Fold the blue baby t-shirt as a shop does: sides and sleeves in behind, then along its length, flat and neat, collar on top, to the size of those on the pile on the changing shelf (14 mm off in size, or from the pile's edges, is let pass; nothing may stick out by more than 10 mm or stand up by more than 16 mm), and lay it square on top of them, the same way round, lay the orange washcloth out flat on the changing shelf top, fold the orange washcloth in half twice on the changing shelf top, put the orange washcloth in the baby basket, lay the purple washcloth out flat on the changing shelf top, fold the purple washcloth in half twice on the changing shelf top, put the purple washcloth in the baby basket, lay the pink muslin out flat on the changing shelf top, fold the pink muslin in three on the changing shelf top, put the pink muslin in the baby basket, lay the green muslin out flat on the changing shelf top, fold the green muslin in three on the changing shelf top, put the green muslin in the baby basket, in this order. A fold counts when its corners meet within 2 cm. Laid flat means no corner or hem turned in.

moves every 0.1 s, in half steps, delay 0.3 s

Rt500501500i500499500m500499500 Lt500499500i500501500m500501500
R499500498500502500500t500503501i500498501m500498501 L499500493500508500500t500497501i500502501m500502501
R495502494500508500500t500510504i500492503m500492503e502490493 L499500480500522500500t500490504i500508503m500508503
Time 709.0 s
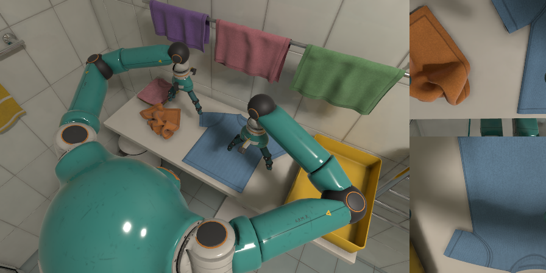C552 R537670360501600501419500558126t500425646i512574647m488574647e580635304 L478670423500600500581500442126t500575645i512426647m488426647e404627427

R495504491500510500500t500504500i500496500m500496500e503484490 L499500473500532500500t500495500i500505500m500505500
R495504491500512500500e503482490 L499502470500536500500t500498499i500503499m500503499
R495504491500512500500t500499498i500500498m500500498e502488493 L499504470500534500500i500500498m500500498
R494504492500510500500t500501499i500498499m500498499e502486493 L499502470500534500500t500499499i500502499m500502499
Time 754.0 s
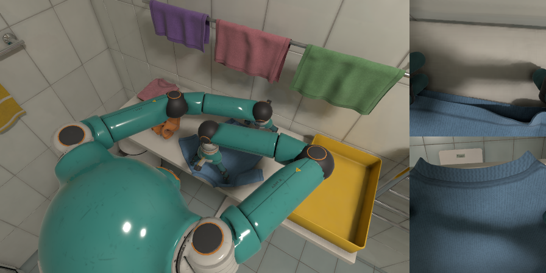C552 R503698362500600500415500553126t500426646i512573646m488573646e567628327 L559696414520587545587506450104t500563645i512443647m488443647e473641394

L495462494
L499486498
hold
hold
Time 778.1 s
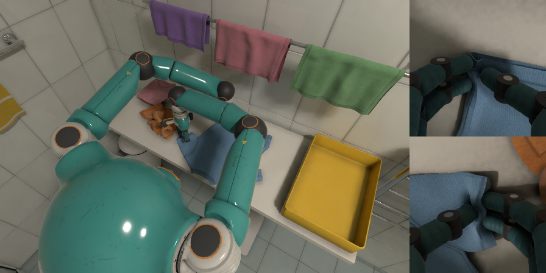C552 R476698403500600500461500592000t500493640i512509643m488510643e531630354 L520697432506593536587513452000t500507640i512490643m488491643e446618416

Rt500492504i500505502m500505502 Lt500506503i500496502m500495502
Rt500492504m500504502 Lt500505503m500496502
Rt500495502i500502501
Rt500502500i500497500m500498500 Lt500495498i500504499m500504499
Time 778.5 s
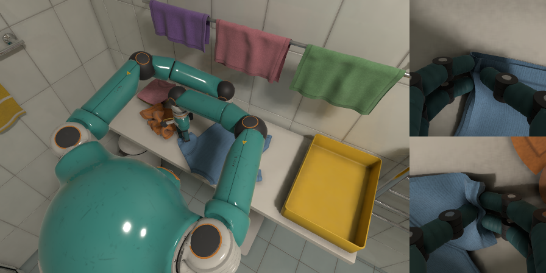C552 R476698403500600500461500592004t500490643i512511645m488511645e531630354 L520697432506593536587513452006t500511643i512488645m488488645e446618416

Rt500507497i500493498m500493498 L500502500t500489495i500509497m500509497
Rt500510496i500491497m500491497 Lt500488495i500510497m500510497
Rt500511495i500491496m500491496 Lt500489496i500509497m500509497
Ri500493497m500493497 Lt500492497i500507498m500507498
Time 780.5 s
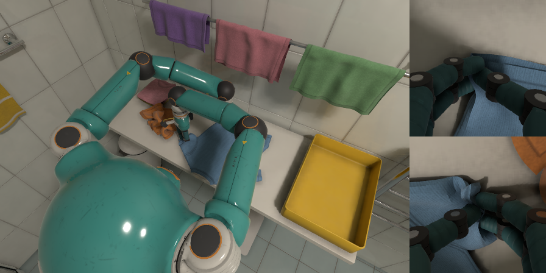C552 R476698402500600500461500592000t500495643i512506645m488507645e531630354 L520697432506593536587513452000t500504643i512498644m488492646e446618416

Lt500484491i500510495m500516492e513466484
Li500510495e515468483
R500498500 L500500500t500482489i500511494m500518491e512470483
R502490499 L503496500e508482488
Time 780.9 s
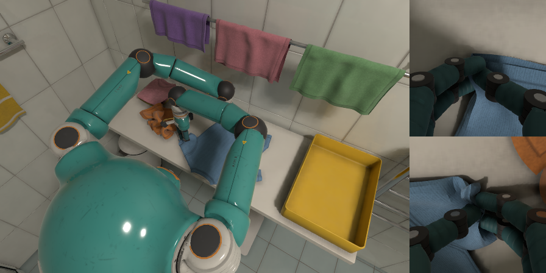C552 R476698402500600500461500592000t500495643i512506645m488507645e531630354 L520697432506593536587513452000t500503643i512499644m488493646e447614415

R503482498 L503490500i500511494
R503478498 L503488498t500486492i500508496m500515493
R505478496 L503486498t500492496i500503498m500510496
R506480495 L503488498t500494498i500502500m500508497
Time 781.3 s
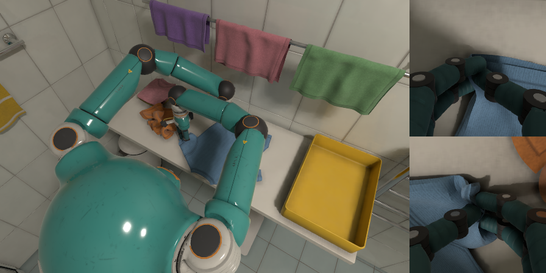C552 R476697402500600500461500592000t500495643i512506645m488507645e532630354 L521697432506593536587513452000t500503643i512499644m488493646e450609412

R506480495501500502500 L504490499t500494497i500502499
R505480493504498505500 L504490499500502500500
R508480494505496509500 L505490496501504502500i500504498m500510496
R511480491506496511500 L505490496502504503500
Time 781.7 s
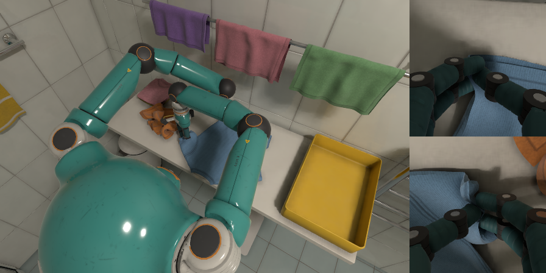C552 R477693401500600500461500592000t500495643i512506645m488507645e533627353 L521694432506593536587513452000t500503643i512498645m488492647e450607411

R511480491506496511500 L505492496501502504500t500493497e503506500
R511480491506498511500 L505492496501502504500m500509496e502512503
R514480492505498509500 L503494498502504503500e502510503
R514478492506496508500 L506492495501504502500
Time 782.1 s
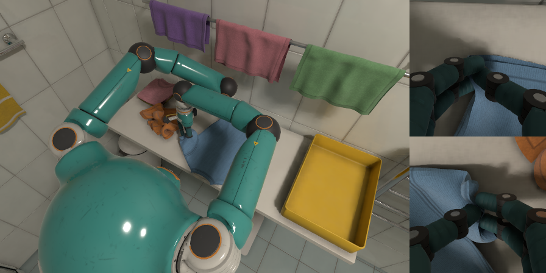C552 R479688400494600504459494591000t500495643i512506645m488507645e539626351 L522692431505593537585515450000t500504643i512498644m488493647e450607410

R511484491505496509500 L505496496500502503500
R506492495
hold
hold
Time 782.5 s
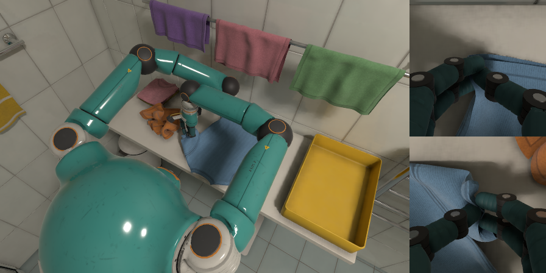C552 R482683398486599509457486589000t500495643i512506645m488507645e547625346 L523690430504593537584517448000t500504644i512498645m488492647e451608411

hold
hold
hold
hold
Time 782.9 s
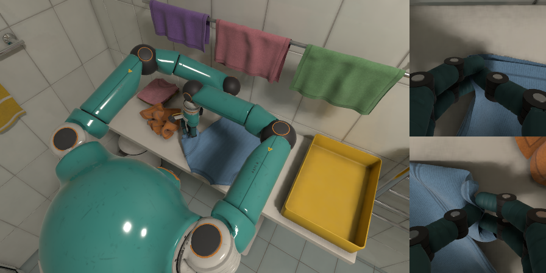C552 R482683398485599509457486589000t500495643i512506645m488507645e548626345 L523690430504593537584518448000t500504644i512498645m488492647e451608410

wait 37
R508490494505496503500 L503498498502500503500
R517480486509492508500e534492475 L508496494504500505500
R523478484510490510500e541492468 L509494493504500505500
R523480484507490509500 L509494493504500505500
R522484485507490509500 L508496494504500505500
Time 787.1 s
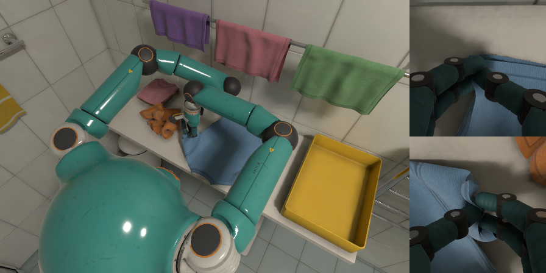C552 R483682397484598511456483588000t500495643i512506645m488507645e549626345 L524690430503592538583519448000t500504644i512498645m488492647e452608410

R523490484507488509500 L506500495502500506500
R523490484509486508500 L508498497504500505500
R522494483511486507500 L509500495504500505500
R520496484512484506500 L508502494
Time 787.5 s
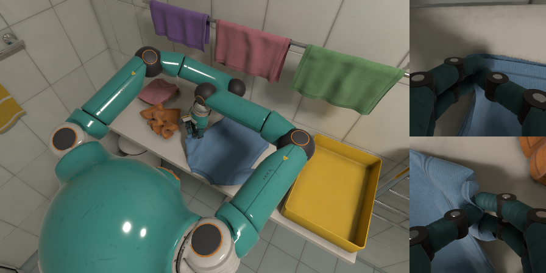C552 R488678393475595516450473582000t500495643i512506645m488507645e560626336 L525689428499591540582524449000t500504644i512498645m488492647e456609407

R522496485513484507500 L506500495502500503500
R523496484511484507500 L506500495504500505500
R523496484511484507500 L508500494
R523498484512484506500 L506500495501500504500
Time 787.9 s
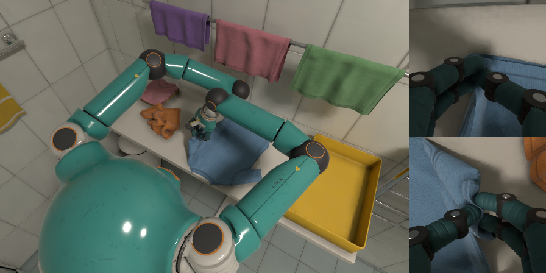C552 R492676390469593520443465574000t500495643i512506645m488507645e565627330 L527689428496591542582527449000t500504644i512498645m488492647e459609405

R522500485512484506500 L506502495501500504500
R520502484512484506500 L506502495502500503500
R520504484514484504500 L506502495502500503500
R523506484512484503500 L506502495502500503500
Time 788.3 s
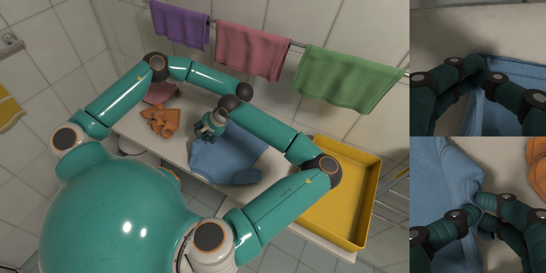C552 R497676386462589525436455562000t500495643i512506645m488507645e573631320 L528689426493590544581531450000t500503644i512498645m488492647e462610402

R523508484512484503500 L506504495502500503500
R523510484514484504500e519510457 L506504495502500503500
R523514484514484504500 L506504495502500503500
R522516485514484502500 L506502495502500503500
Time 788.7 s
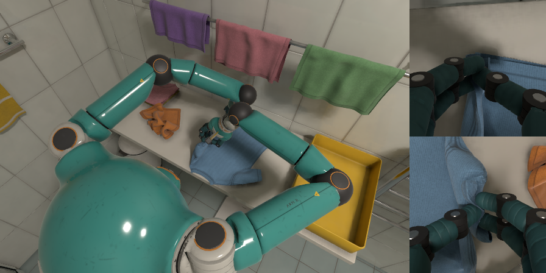C552 R501677383457586528431449551000t500495643i512506645m488507645e576634314 L530690425491589545580533450000t500503644i512498645m488492647e464611401

R522516485514484502500 L506504495501500504500
R520516487512486503500 L506504495501500504500
R520518487512486503500 L506506495502500503500
R517518486512488503500 L506506495502500503500
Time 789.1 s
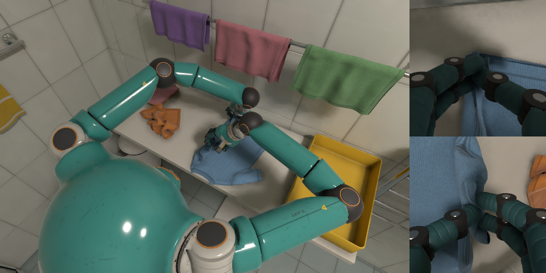C552 R506680379451581532426442535000t500495643i512506645m488507645e580638302 L531690424489588547579536451000t500503644i512498645m488492647e467613398

R517518486511490501500 L506506495502500503500
R517520489510490503500 L505504496502500503500
R515524490510490503500 L505506496504500505500
R514526489510492503500 L508508497
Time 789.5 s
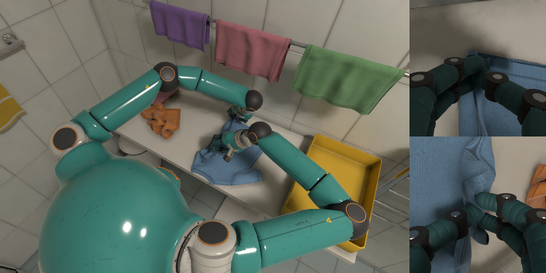C552 R510683377447578534425439524000t500495643i512506645m488507645e582641296 L532691423487587548578539451000t500503644i512498645m488492647e469615397

R514526489510492503500 L508508497502500503500
R514528489511492501500 L506506495502500506500
R513528490510492503500 L505506496
R508518494 L503504498501500502500
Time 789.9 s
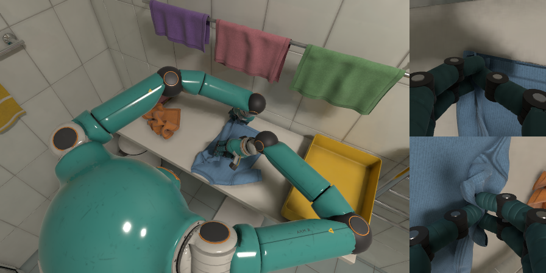C552 R513689374443574536424436513000t500495643i512506645m488507645e583645288 L534693422484585550577542452000t500503644i512498645m488492647e472618393

R503506500503498500500
L500500500
R500500500
hold
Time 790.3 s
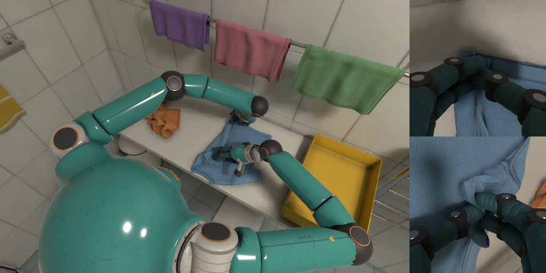C552 R515693373441572537424435507000t500495643i512506645m488507645e583648285 L534694422483584551576544453000t500503644i512498645m488492647e474619392

hold
hold
L502500499
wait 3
R498502501494500489500 L500502500498500497500
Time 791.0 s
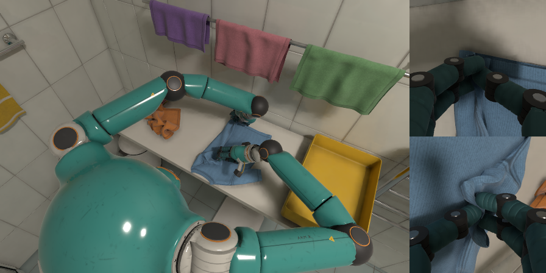C552 R515693373441572537424435507000t500495643i512506645m488507645e583648285 L534694422483584551576544453000t500503644i512498645m488492647e474619391

R498504501488498479500t500513493i500489495m500489495 L500504500495500494500t500496498i500502499m500507497
R498502501486496473500t500503499i500497499m500497499 L498504501495500491500t500503500i500495501m500501499
R500504500486496473500t500492502i500506501m500506501e495470548 L498504501497500492500t500507502i500492502m500498500
R500502500486498473500t500489502i500509501m500508501 L502502499497500492500t500512502i500488502m500492500
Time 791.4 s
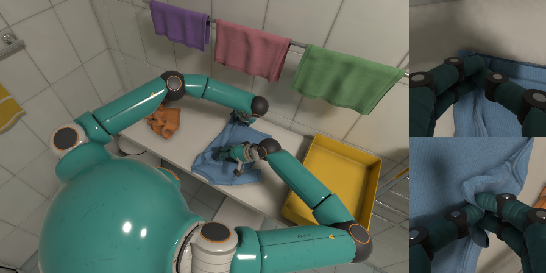C552 R515693373447578534420441509000t500495643i512506645m488507645e583646288 L535694421485586549577542452000t500504644i512498645m488492647e473619393

R502502499484498474500t500490503i500508501m500507501 L502500499494500492500t500509502i500493501m500494500
R503502500486498476500t500494502i500506501m500505501 L502500499493500491500t500507500i500493500m500494500
R506502501488498479500 L502500499494500489500t500504500i500496500
R507504499488496479500t500499500 L505500496494500489500
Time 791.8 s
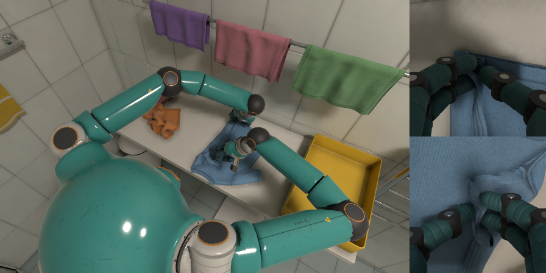C552 R515694372462590524410459512011t500485645i512514646m488514646e581641299 L535695421490588546579535451009t500514646i512488646m488487646e470617396

R507504499488496479500t500499500m500502500 L506498495494500489500i500498500m500498500
R510502500488496479500i500501500 L506500495494500489500t500501500
R513500500489498480500 L506500495494500489500
R517500499492498486500 L508500497493500491500
